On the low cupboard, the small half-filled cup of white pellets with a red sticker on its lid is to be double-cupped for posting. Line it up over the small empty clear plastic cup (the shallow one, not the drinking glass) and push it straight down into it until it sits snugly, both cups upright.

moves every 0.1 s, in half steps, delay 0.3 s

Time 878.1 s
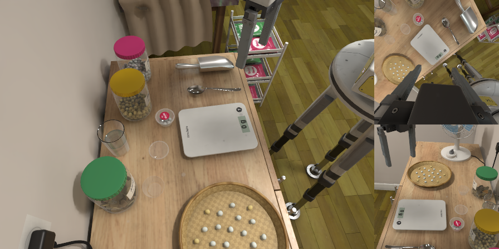C558 R534584346500600500564500577080e609483363

hold
R484506501502494502500
R459514506503484507500
R430528509502474510500
R411542512504470513500
R403556513504468515500
R403564513504466515500
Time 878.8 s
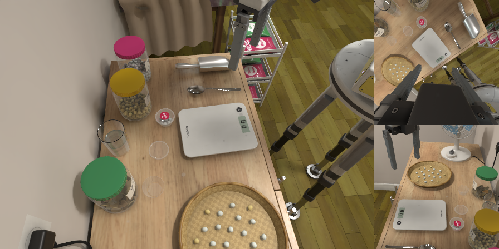C558 R529586346497600501558501582080e606484363

R409572512504466515500
R413580511504468515500
R422586508503468517500
R428590509505466517500
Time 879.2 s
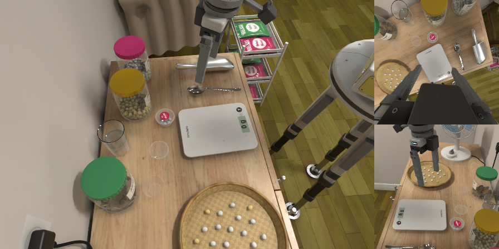C558 R509598349487599502536503593080e592493363

R434594508505466517500
R440598507504468515500
R453592505504470515500
R463580502504472515500
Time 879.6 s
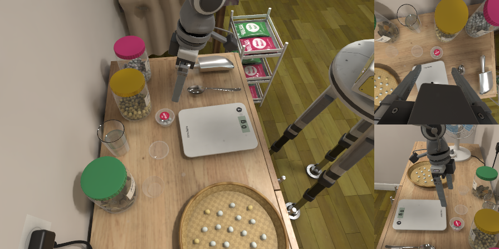C558 R492617350477597500512503599080e579507364

R478556501502478510500
R488536502501488506500
R494520499
R498508500500498502500
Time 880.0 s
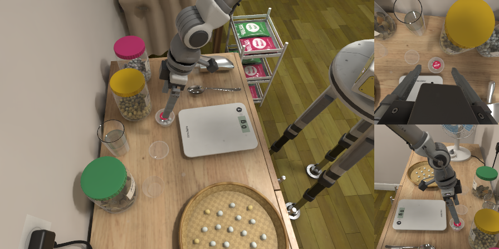C558 R483635351468595497491500600080e570520366

R500502500
hold
hold
R500502500
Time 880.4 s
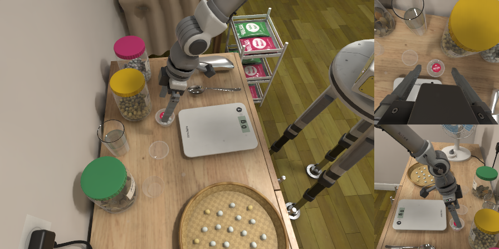C558 R482639351466594496487500599080e568524367

R500516500
R500532498
R500540498
R500538498
R500532500
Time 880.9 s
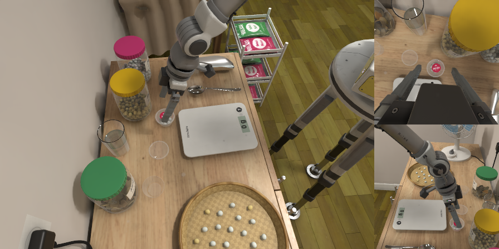C558 R482640351466594496487500599080e567525367

R500524500
R500516500
R500510500
hold
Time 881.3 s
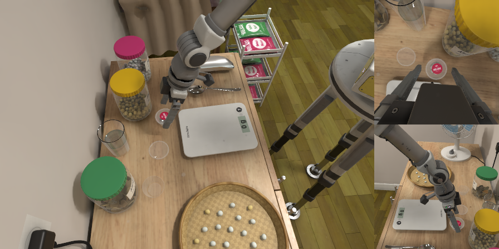C558 R482648350466594496487500599080e565530366

hold
R500500500500502498477
hold
R500500500500500500500
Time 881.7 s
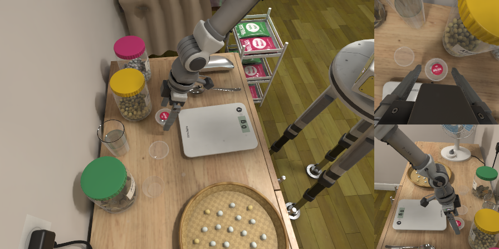C558 R482650350466594496487500599080e564532366

hold
hold
R500500500500500500496
hold
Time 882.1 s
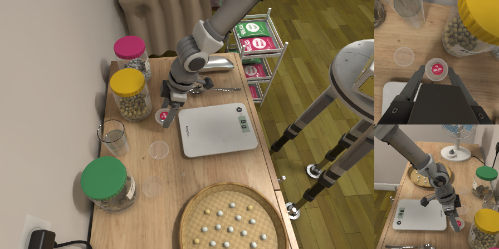C558 R482650350467594496488500599060e564532366

hold
hold
R500484498500496500500
R499468492500494500500
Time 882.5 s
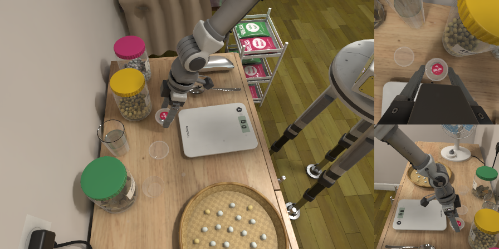C558 R482650350466594496488500599060e564532366

R497454477500492500500
R495450457500490500500
R492458432500488500500
R490468411500486500500
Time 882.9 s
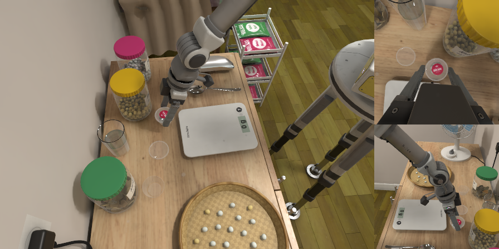C558 R482647350466594495486500599060e565530367

R489480399500486500500
R490488397500488500500
R487494399500488500500
R488500397500486500500
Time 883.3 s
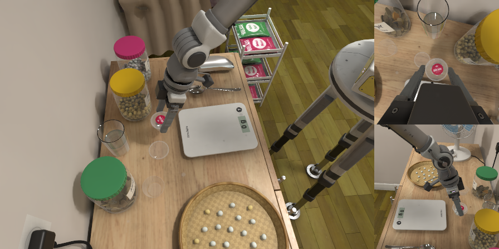C558 R481638337467594492477500597060e567527362

R489504401500488500500
R490506409500488502500
R492508422500488502500
R493510438500490500500
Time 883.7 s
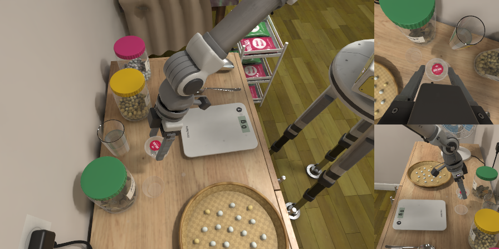C558 R479636315468594489468500595060e566533351

R494508459498494500500
R496506475
R500502490
hold
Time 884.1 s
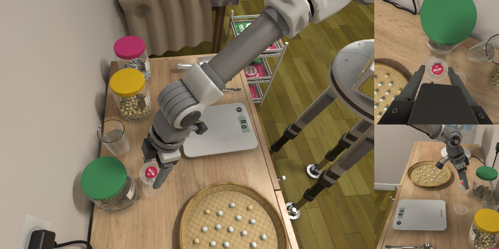C558 R478638298469594487460499592060e566542342

R500500500
hold
hold
hold
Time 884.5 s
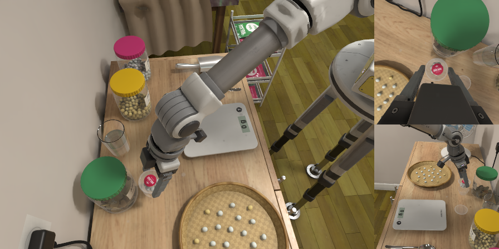C558 R477639295469594486460500591060e566545341

R500512502
R499522504
R499530504
R500528502
R500526500
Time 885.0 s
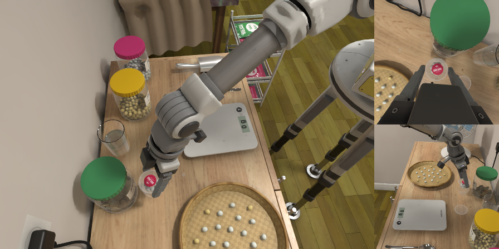C558 R477640295469594486460500591060e566545341

R500524500
R500518500
R500514500
R500512500
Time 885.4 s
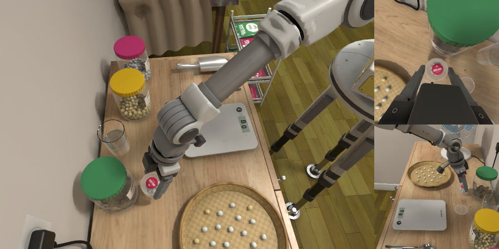C558 R477646295469594486460500591060e565549341

R500512500
R500510500
R500512500
R500514500
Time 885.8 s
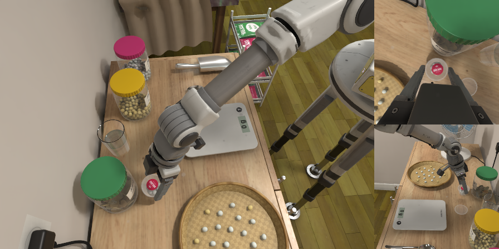C558 R477649295469594486460500591060e565552340

R502516500
hold
hold
hold
R502508500
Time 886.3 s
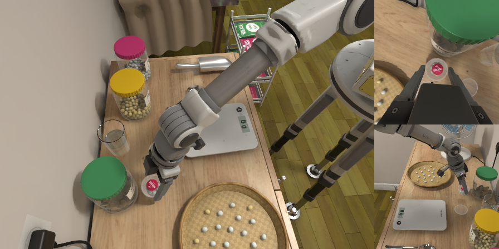C558 R477649295468594486460500591060e565552340

R502504500502500498520
R502502500
hold
hold
R500496500
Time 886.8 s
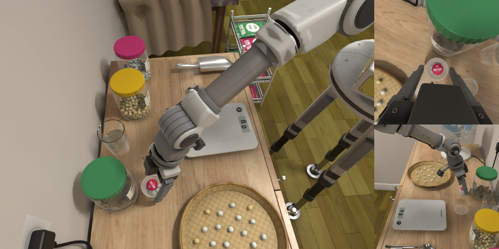C558 R477650295469594487460500591074e565552340

R502484500
R504468503
R509452505
R515440506
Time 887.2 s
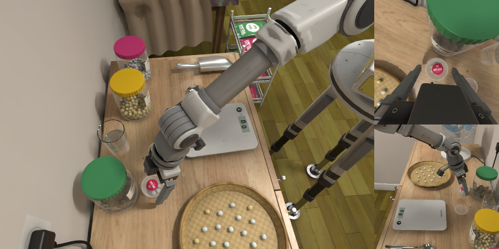C558 R477649295469594487460500591080e565552340

R521434507
R525438510
R523450510
R517462507
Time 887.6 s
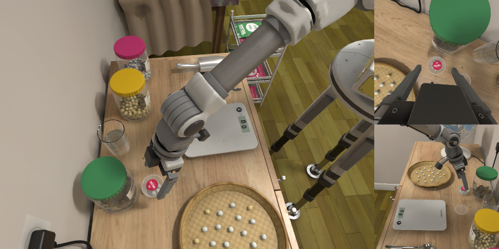C558 R480638296469594487460500591080e566542341

R510480504
hold
hold
hold
